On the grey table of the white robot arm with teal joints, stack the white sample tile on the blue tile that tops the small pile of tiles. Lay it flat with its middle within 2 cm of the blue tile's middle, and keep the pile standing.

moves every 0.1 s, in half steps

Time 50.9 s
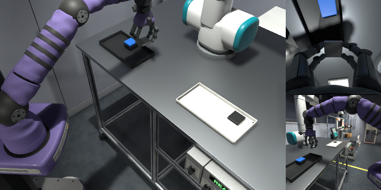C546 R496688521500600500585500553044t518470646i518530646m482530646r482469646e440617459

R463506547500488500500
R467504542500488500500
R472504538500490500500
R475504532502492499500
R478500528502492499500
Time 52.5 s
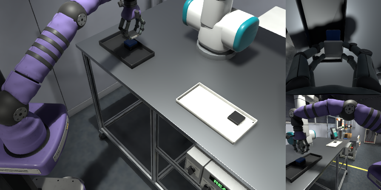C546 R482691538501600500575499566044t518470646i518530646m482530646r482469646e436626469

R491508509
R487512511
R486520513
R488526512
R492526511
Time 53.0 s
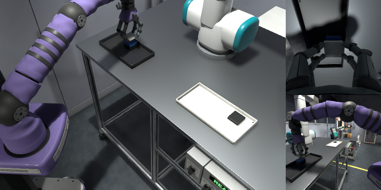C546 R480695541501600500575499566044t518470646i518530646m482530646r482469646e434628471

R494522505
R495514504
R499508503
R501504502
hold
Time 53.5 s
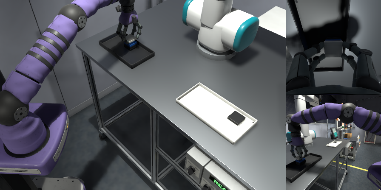C546 R479699542501600500575499566044t518470646i518530646m482530646r482469646e434630472

hold
hold
R499500498
R499502498
R500502500
R500504500
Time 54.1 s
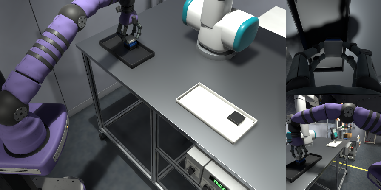C546 R479700542501600500575499566044t518470646i518530646m482530646r482469646e434630472

R500506500
R500506500
R500506500
R500504500
R500504500
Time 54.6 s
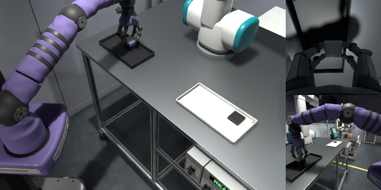C546 R479701542501600500575499566044t518470646i518530646m482530646r482469646e434630472

R500504500
R499506498
R499508498
R500498500
hold
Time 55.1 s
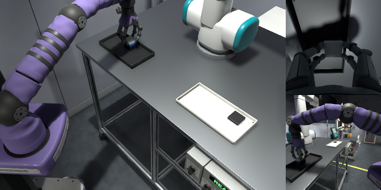C546 R479701542501600500575499566044t518470646i518530646m482530646r482469646e434630472

R500500500
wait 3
Rt500508498i500488497m500488497r500512497
Rt500500501i500499500m500499500r500501500
Rt500499500i500501500m500501500r500499500
Rt500499500i500501500m500501500r500499500
Rt500498499i500502500m500502500r500498500
Rt500498500i500502500m500502500r500498500
Rt500491500i500509500m500510500r500492500
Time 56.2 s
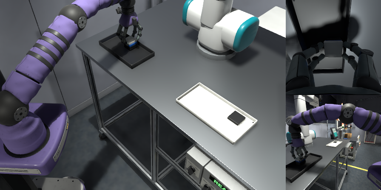C546 R479702542501600500575499566051t518467646i518534646m482533646r482466647e434630472

Rt500489500i500511500m500512500r500489500
hold
Rt500495500
hold
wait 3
R499496498t500495500i500506500m500505500r500495500
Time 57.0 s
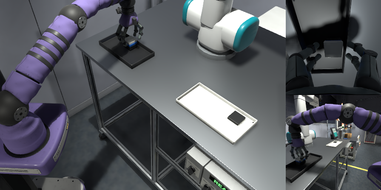C546 R479702542501600500575499566072t518456646i518544646m482544646r482456647e434630472

R499492498t500489500i500511500m500511500r500489500
R500482500t500484500i500516500m500516500r500484500
R498476501t500482500i500518500m500518500r500482500
R497468499t500482500i500519500m500519500r500481500
R496458495t500489501i500515500m500515500r500485500
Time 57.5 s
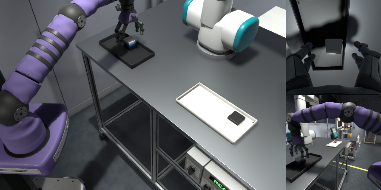C546 R479696542501600500575499566115t518434647i518565647m482565647r482435647e434629471

R494450492t500494501
R490448485t500495500
R486448476t500497499
R480452467
R474460459
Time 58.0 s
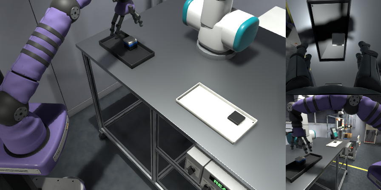C546 R475683537501600501575499566126t518426647i518574647m482574647r482426647e431616466

R469468455
R469474453
R468478451
R468484451
R468488451
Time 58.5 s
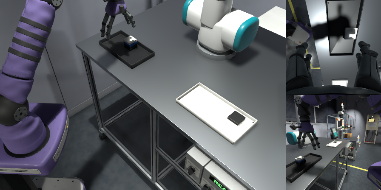C546 R467676523501600501575499566126t518426646i518574647m482574647r482426647e423598454

R471490458
R476490465
R482494471
R485496478
R489498487
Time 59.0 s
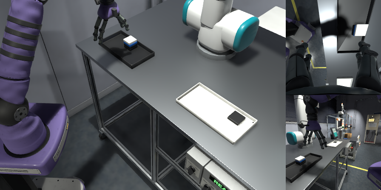C546 R461674515501600501575499566126t518426646i518574647m482574647r482426647e418590446

R494498492498500501500
hold
hold
hold
hold
